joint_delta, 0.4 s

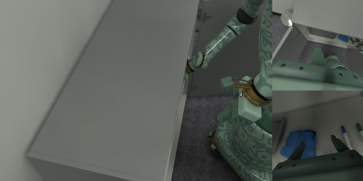R joints -17 20 0 84 -33 -34 95, 322 -460 548, 58 -46 -67, -63 -77 -3, 87. L joints 88 34 -68 109 106 -102 58, 527 74 991, 29 -31 -90, -72 -70 1, 0. Torso joints 265. Camera 914 337 1613, -29 -58 -76, -86 50 -6

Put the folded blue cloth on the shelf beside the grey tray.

R475448595426038675760486 L501500500500500499501500
